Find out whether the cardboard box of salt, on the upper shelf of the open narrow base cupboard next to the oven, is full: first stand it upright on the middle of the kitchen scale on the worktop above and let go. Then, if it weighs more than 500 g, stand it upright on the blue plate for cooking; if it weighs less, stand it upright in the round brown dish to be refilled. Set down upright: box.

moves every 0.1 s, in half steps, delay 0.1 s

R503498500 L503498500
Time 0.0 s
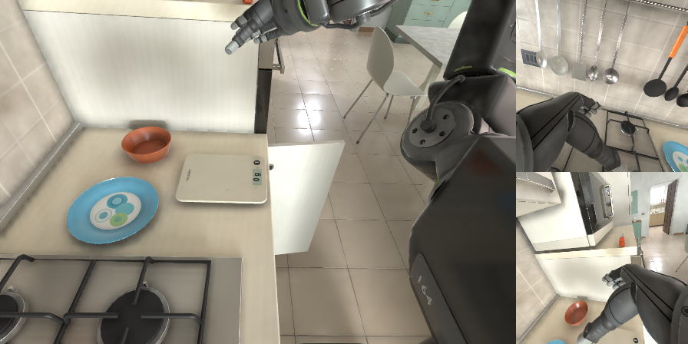C544 R493538365422563504504499600081t513490603i518589604m503589605r489590602l476588586e595499368 L459567248464561570589500545080t513510603i518411604m503411605r489410602l476412586e519559158

R498508506496504499500e488506513
R493522517490510499500e474510523
R485542529480518498500
R480558541473524497500
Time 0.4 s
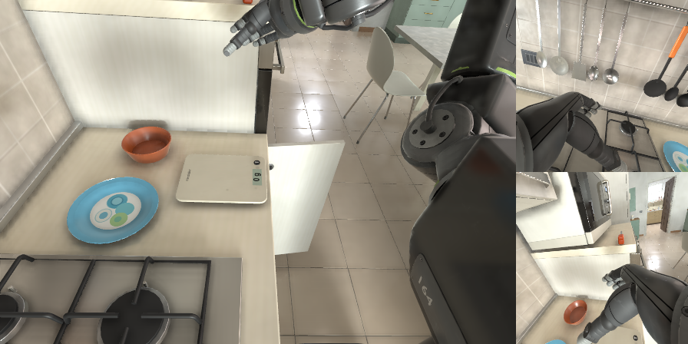C544 R492541368423563504509505599081t513490603i518589604m503589605r489590602l476588586e591501371 L460566248464561570589500545080t513510603i518411604m503411605r489410602l476412586e519559159

R477570547470528498500
R482576548469532496500 L501500499
R491580546469536496500
R500584543470538498500e453510520
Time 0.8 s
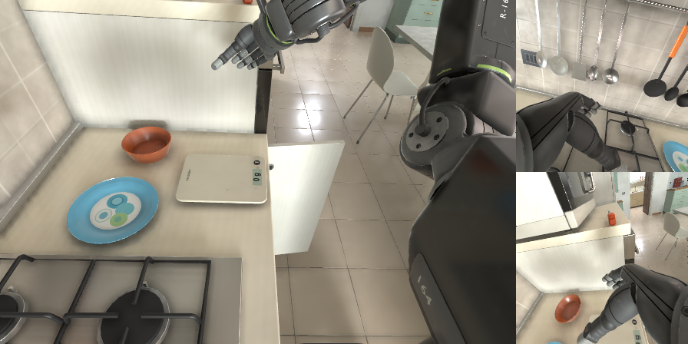C544 R488554376425566505527523594081t513490603i518589604m503589605r489590602l476588586e583503377 L459567248464561570589500545080t513510603i518411604m503411605r489410602l476412586e519559158

R509586538473538497500e458506514
R519588533476540497500e461510514
R529590528476540497500e465506509
R536590526476542497500e466498502
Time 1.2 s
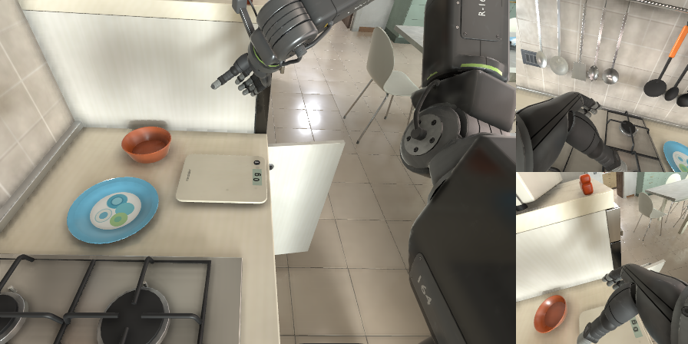C544 R490570383428568512548537580081t513490603i518589604m503589605r489590602l476588586e576505379 L459567248464561570589500545080t513510603i518411604m503411605r489410602l476412586e519559158

R544590523477542496500e469502505
R549590520479542497500e475514513
R558592516480542496500
R562592515480544496500
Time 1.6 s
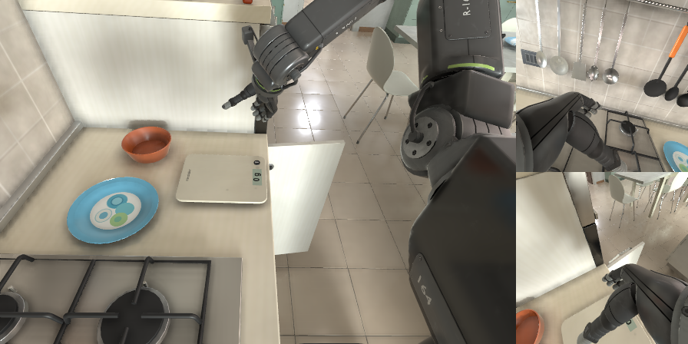C544 R498586387433571520566545560081t513490603i518589604m503589605r489590602l476588586e572507381 L459567248464561570589500545080t513510603i518411604m503411605r489410602l476412586e519559158

R569592513480544496500
R573592511480544496500
R577592510480542496500
R578592508480542496500
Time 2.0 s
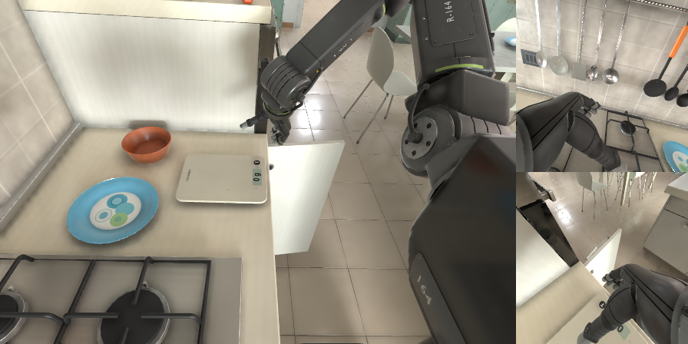C544 R510603389441575528579550535081t513490603i518589604m503589605r489590602l476588586e571512385 L459567248464561570589500545080t513510603i518411604m503411605r489410602l476412586e519559158

R580594507479542497500
R580594507479544500500
R575596505477542501500
R570598506476542500500
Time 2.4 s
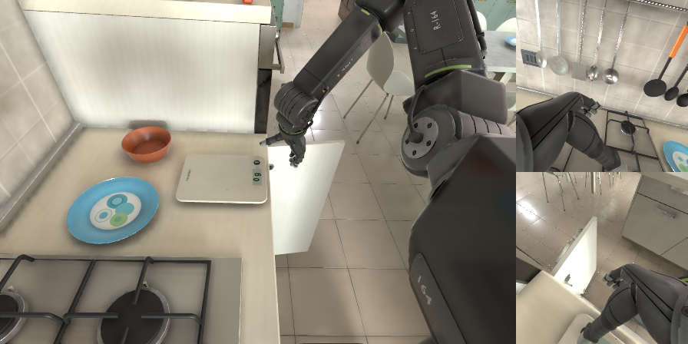C544 R524620391448579532585553507081t513490603i518589604m503589605r489590602l476588586e572518388 L459567248464561570589500545080t513510603i518411604m503411605r489410602l476412586e519559158

R560604505475540502500
R548608503473540503500
R534614501473538506500
R520616499472536510500
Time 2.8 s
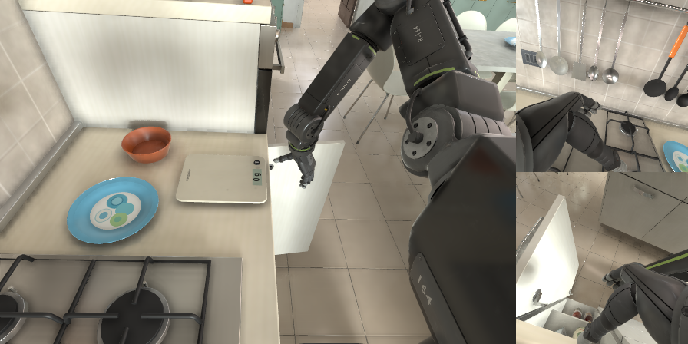C544 R533639392454583531582553478081t513490603i518589604m503590605r489590602l476588586e570528393 L459567248464561570589500545080t513510603i518411604m503411605r489410602l476412586e519559158

R508616497474536511500
R497614495472536513500
R488612492474536514500
R480610490475538516500
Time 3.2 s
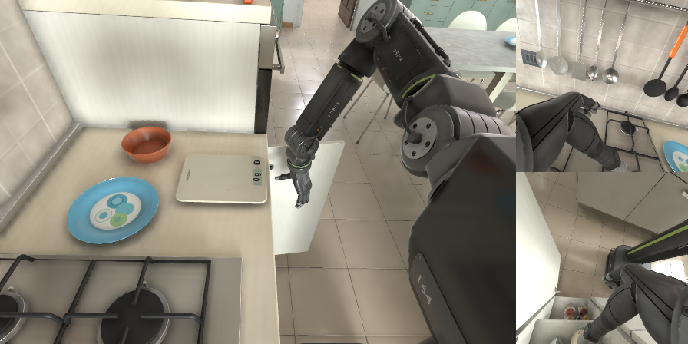C544 R532659391454585527570553452081t513490603i518589604m503590605r489590602l476588586e567544397 L459567249464561570589500545080t513510603i518411604m503411605r489410602l476412586e519559158

R472604486477538517500
R465596485478538518500
R459586483480538520500
R455578481481538521500
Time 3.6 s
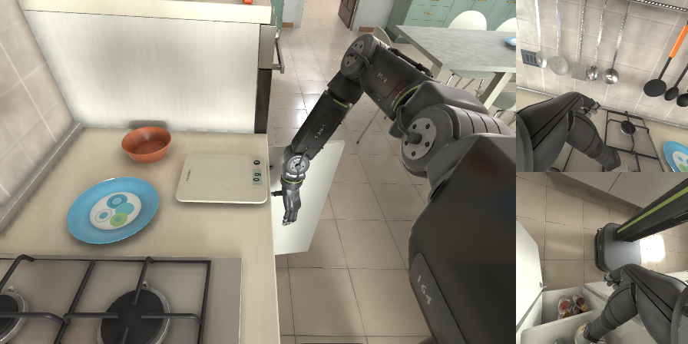C544 R526677389451583526551551431081t513490603i518589604m503590605r489590602l476588586e564561397 L459567249464561570589500545080t513510603i518411604m503411605r489410602l476412586e519559158

R453568480483538519500
R452556482483540519500
R451540480484540521500
R453528480486540522500m500499500
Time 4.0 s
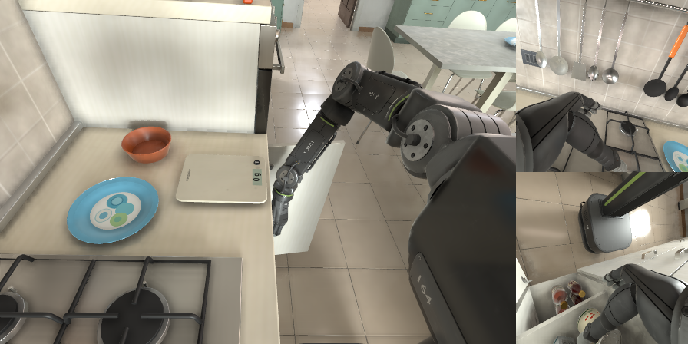C544 R518688386449581529527547416081t513490603i518589604m503590605r489590602l476588586e563574394 L459567249464561570589500545080t513510603i518411604m503411605r489410602l476412586e519559158

R455514484486540522500t500503501i500498501r500498500l500499501
R457504486486540522500t500511503i500495502m500497501r500497500l500498501
R455492490487538523500t500503501i500499501m500499500
R456486493486538525500t500511502i500494501m500495500r500497500l500498501
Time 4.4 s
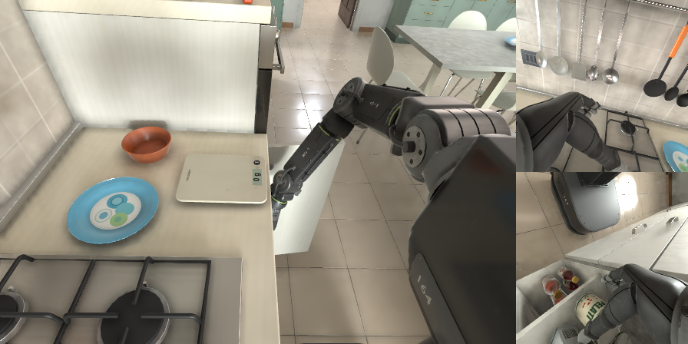C544 R510690383446577535500542409078t513496605i518585605m503587606r490587602l476586587e567581392 L459567249464561570589500545080t513510603i518411604m503411605r489410602l476412586e519559158

R455478500487538526500t500498499i500499500m500499499l500501500
R455474506487538526500t500502500i500499500l500499501
R453470511488538529500t500495499i500502500m500499500
R453472517488536529500m500499500
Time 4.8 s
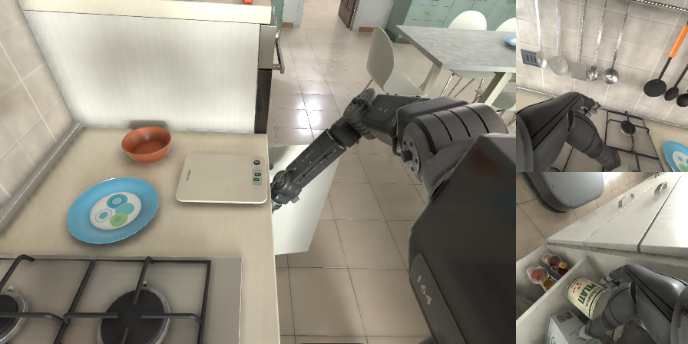C544 R501686384444571542473532409076t513497605i518584606m503586605r490585602l476585587e575586390 L459567248464561570589500545080t513510603i518411604m503411605r489410602l476412586e519559158

R453476525488536529500
R454484534489536530500
R456492538490534529500
R457498539493530526500
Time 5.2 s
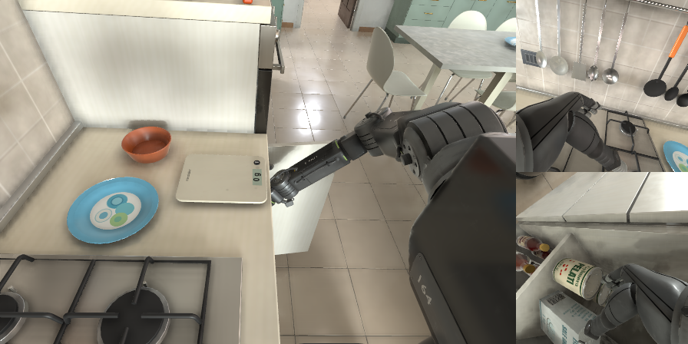C544 R493683390443565550449519416078t513494605i518585606m503585605r490585602l476585588e581597383 L459567248464561570589500545080t513510603i518411604m503411605r489410602l476412586e519559158

R460504539494526522500
R461508535496520520500
R470508527498514514500
hold
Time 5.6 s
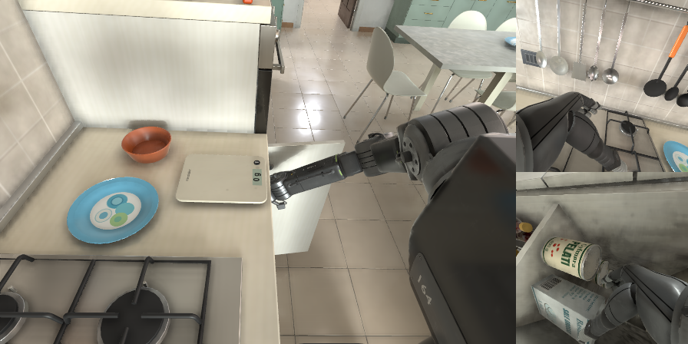C544 R487684397442560555437510423078t513494605i518585606m503585605r490585602l476585588e580606375 L459567248464561570589500545080t513510603i518411604m503411605r489410602l476412586e519559158

R493500505500504503500
R499498499
hold
hold
hold
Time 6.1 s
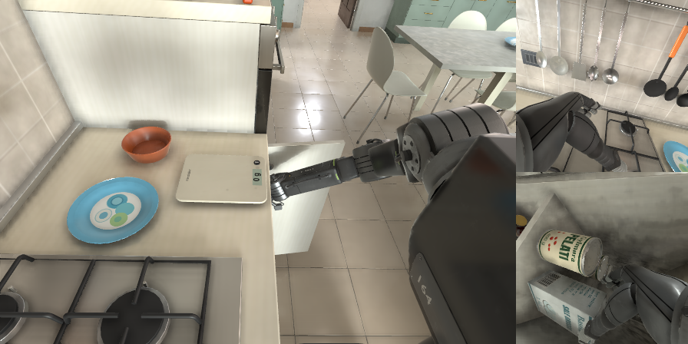C544 R486684398443560556435509424078t513494605i518585606m503585605r490585602l476585588e579607374 L459567248464561570589500545080t513510603i518411604m503411605r489410602l476412586e519559158

hold
R503496497
hold
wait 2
R493504507502504504500
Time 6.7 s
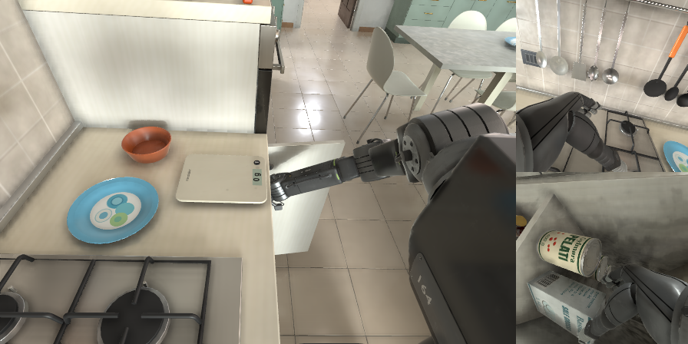C544 R486684398443560556435509424078t513494605i518585606m503585605r490585602l476585588e580607375 L459567248464561570589500545080t513510603i518411604m503411605r489410602l476412586e519559158

R485512514502508507500
R480516520501508508500
R477514523498508509500
R476512524
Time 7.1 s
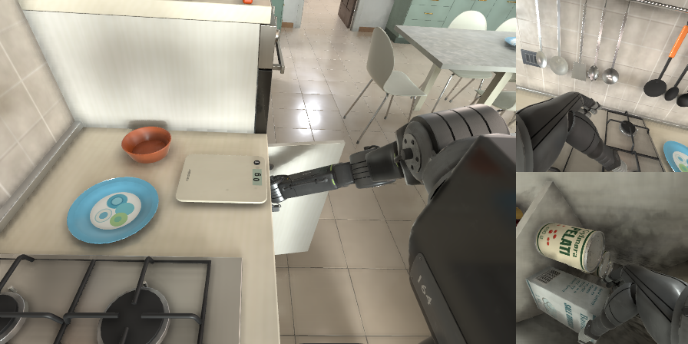C544 R483687401443557558432506427078t513494605i518585606m503585605r490585602l476585588e576612370 L459567248464561570589500545080t513510603i518411604m503411605r489410602l476412586e519559158

R476508521
R478504518
R482500514
R489498509
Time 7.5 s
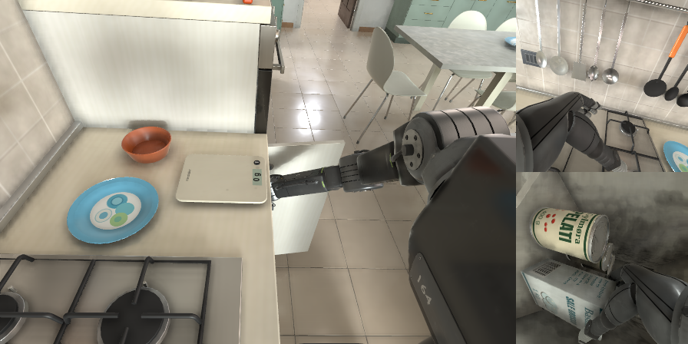C544 R479688405443557559431505428078t513494605i518585606m503585605r490585602l476585588e569613369 L459567248464561570589500545080t513510603i518411604m503411605r489410602l476412586e519559158

R496498504
Rt500499500
Rm500497500r500497500l500498501
Ri500494500m500491500r500492500l500493503
Ri500491500m500487500r500488500l500490504
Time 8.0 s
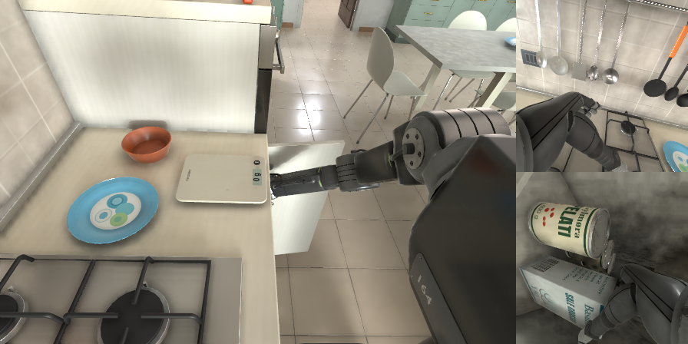C544 R478688405443557559431505428078t512493604i518585606m503583605r490584602l476584588e568613369 L459567248464561570589500545080t513510603i518411604m503411605r489410602l476412586e519559158

Ri500491499m500488500r500488500
Ri500491499m500488500r500488500l500491501
Ri500490500m500489500r500488500l500488500
Ri500488500m500495500r500495500l500493500
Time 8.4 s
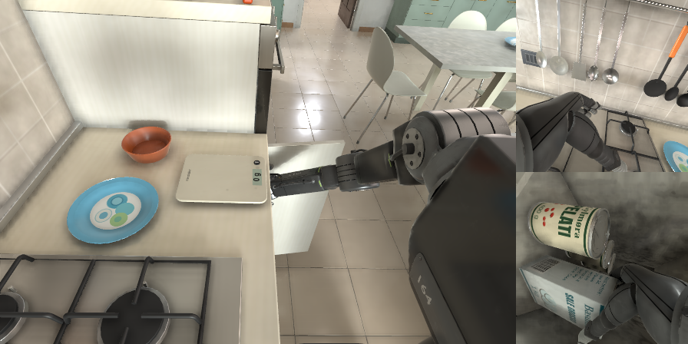C544 R478688405443557559431505428064t512493604i518572605m503568605r490569602l477571592e568613369 L459567248464561570589500545080t513510603i518411604m503411605r489410602l476412586e519559158

R500494500t500508502i500497500m500499500r500498500
R503488500t501528503i500492499m500495499r500497499
R503482500t502545498i499484497m500490497r500495499
R501478499t503544495i499478495m500487496r500492499
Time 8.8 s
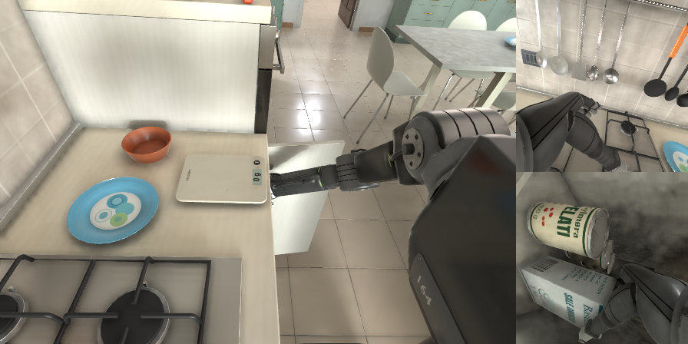C544 R478687405443557559431505428049t513505607i518567605m503567605r490566602l476567592e569612370 L459567248464561570589500545080t513510603i518411604m503411605r489410602l476412586e519559158

R503474497500502500500t501535492i499476494m500484495l500498500
R504468493t499534491r501492499
R505474494500500500500t497534491i499475493r501493499
R504482496t495534492i499475494r501499500
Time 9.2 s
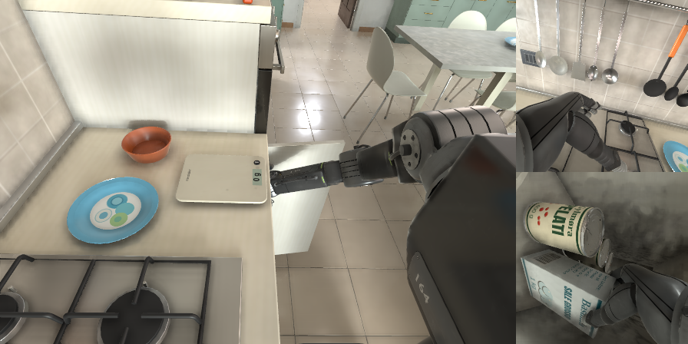C544 R478684405443557559431506428044t518510607i518567605m503565605r489560602l476565592e572610373 L459567249464561570589500545080t513510603i518411604m503411605r489410602l476412586e519559158

R503486497t494534492r501502500
hold
Rt493535492r501500500
Ri500477494r501496500
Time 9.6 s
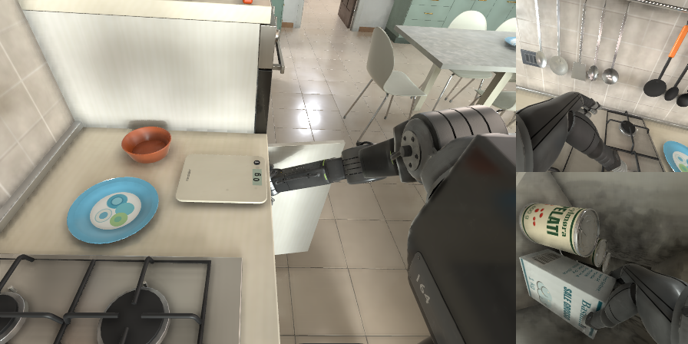C544 R478683405443558559431505428044t516509606i518566605m503564605r490561602l476565592e573609373 L459567249464561570589500545080t513510603i518411604m503411605r489410602l476412586e519559158

hold
Rt494535492m501486496r500498500
R508492497501496499500r500501500
R518492495503492497500
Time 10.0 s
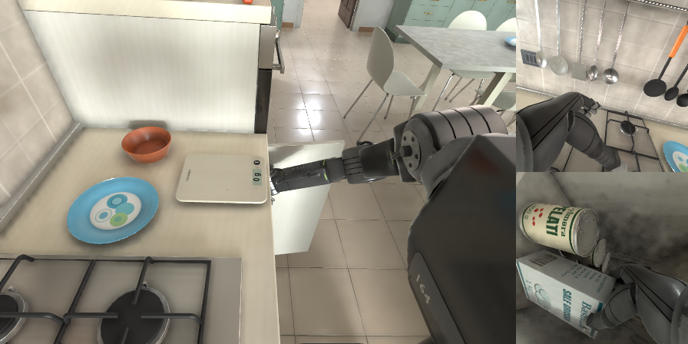C544 R479683405443558559431505428044t515508606i519565605m504565605r490560602l476565592e573609374 L459567249464561570589500545080t513510603i518411604m503411605r489410602l476412586e519559158

R529490491502484494500
R538490488504478493500t495535492r501497500
R542490486505476491500
R540490488505476491500
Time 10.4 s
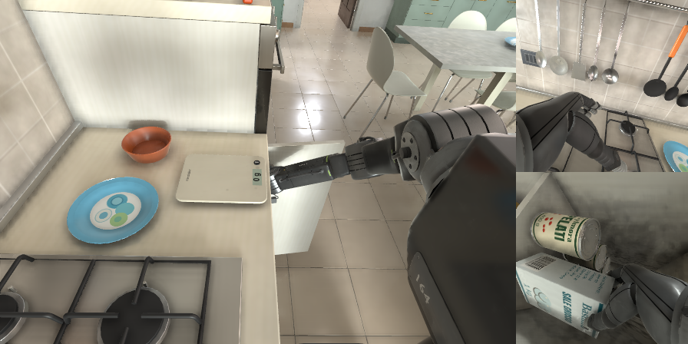C544 R483682404440559554439509422044t513508606i520565605m504565605r490561602l476565592e576605377 L459567249464561570589500545080t513510603i518411604m503411605r489410602l476412586e519559158

R536488486504478490500t496535492r500499500
R530490487502480491500
R523490489502484494500
R514492494
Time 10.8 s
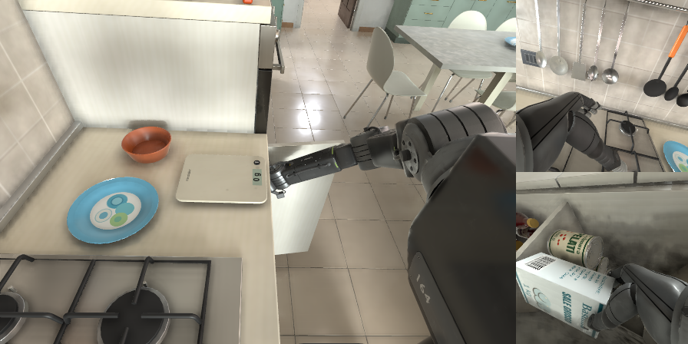C544 R489682401436561547450513414044t513508606i520565605m504565605r490561602l476565592e579600381 L459567249464561570589500545080t513510603i518411604m503411605r489410602l476412586e519559158

hold
hold
hold
R514492494500494500500
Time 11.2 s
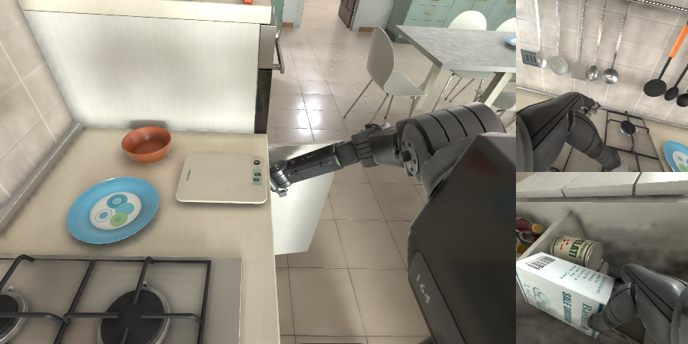C544 R490682401435561545452514413044t513508606i520565605m504565605r490561602l476565592e579600381 L459567249464561570589500545080t513510603i518411604m503411605r489410602l476412586e519559158

R526494486500486500500
R543494482499476501500
R555494477497466503500
R564492476495460503500
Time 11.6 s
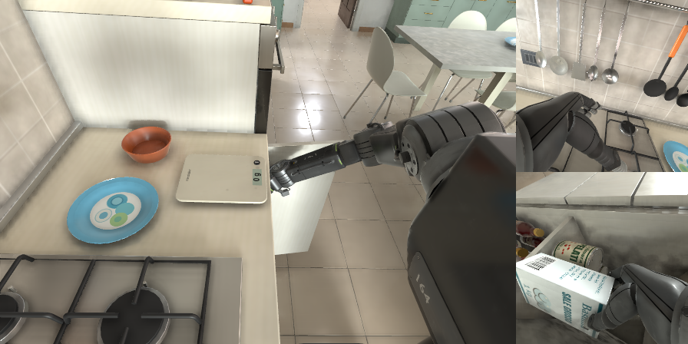C544 R494682399431561539461513409044t513508606i520565605m504565605r490561602l476565592e582599381 L459567249464561570589500545080t513510603i518411604m503411605r489410602l476412586e519559158

R571492474495456503500
R572492473495454503500
R572494470495454503500
R570494463495452503500
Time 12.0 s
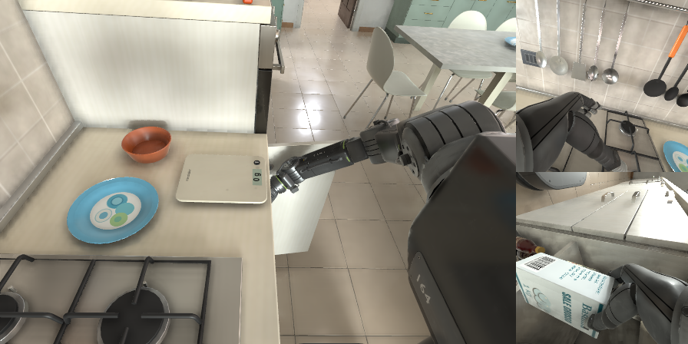C544 R505681394422561517485509401044t513508606i520565605m504565605r490561602l476565592e584597382 L459567249464561570589500545080t513510603i518411604m503411605r489410602l476412586e519559158

R565496456496452504500
R559496451496452504500t498535492i497478494r501499500
R558496447495452503500
R553494443495452503500
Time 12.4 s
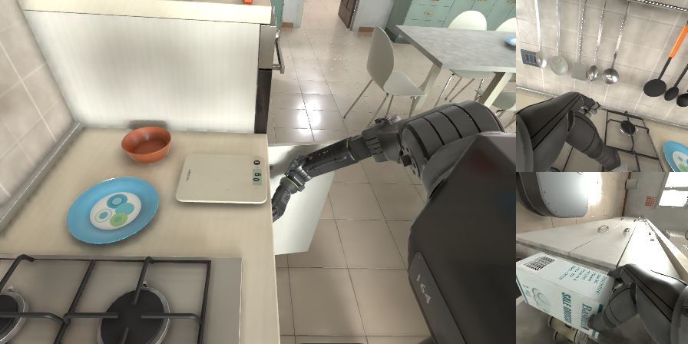C544 R516681385419559493513506401044t512508606i519565605m504565605r490561602l476565592e585596383 L459567249464561570589500545080t513510603i518411604m503411605r489410602l476412586e519559158

R552492439495452503500
R547490435496452502500
R545488431496452502500
R542484428496452502500
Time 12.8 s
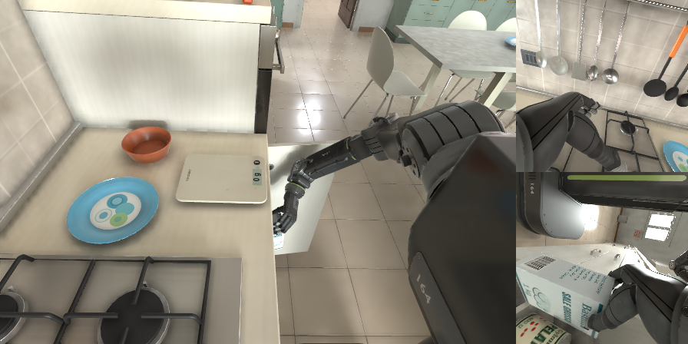C544 R524681374424557469541504409044t512508606i518565605m504565605r490561602l476565592e584595384 L459567249464561570589500545080t513510603i518411604m503411605r489410602l476412586e519559158

R541480427497452500500
R539474425496452499500
R539468425496452499500
R540460428496452499500
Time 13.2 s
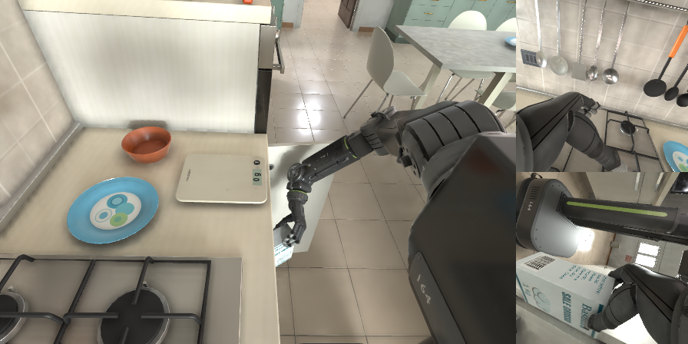C544 R531678361436556448564502424044t512508606i518565605m504565605r490561602l476565592e583591386 L459567249464561570589500545080t513510603i518411604m503411605r489410602l476412586e519559158

R541452430497450497500
R543442431497450497500
R546432433497452497500
R546416436496452499500
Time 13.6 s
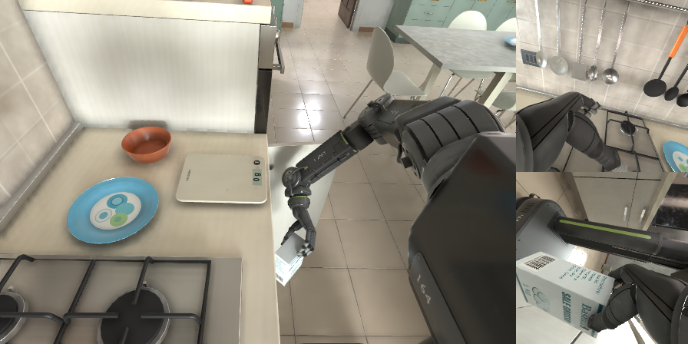C544 R538670349454556431584500445044t512508606i518565605m504565605r490561602l476565592e580583391 L459567249464561570589500545080t513510603i518411604m503411605r489410602l476412586e519559158

R546404436496452499500t499535492r501500500e465424530
R539390438496454499500e444406530
R529380437496458499500e401384527
R513372440493466499500e369364515 Le499498499
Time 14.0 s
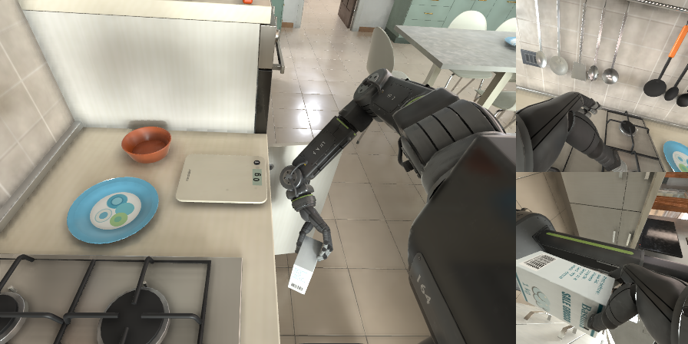C544 R545655338475555420595499470044t513508606i518565605m504565605r491561602l476565592e571567396 L459567249464561570589500545080t513510603i518411604m503411605r489410602l476412586e519559158

R499368443493472499500e361350494
R487366454494482500500e390350480
R481366464e426356469
R477364474497500500500e465360464
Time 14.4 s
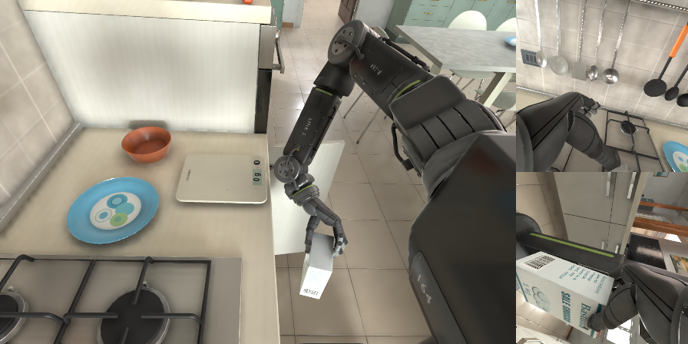C544 R545633328488553416599498485044t513508606i518565605m504565605r491561602l476565592e551541394 L459567249464561570589500545080t513510603i518411604m503411605r489410602l476412586e519559158

R473362482497508500500e493372459
R470362489496514502500e520376456
R466366496496520502500e540384452
R456370504496526502500e555394450
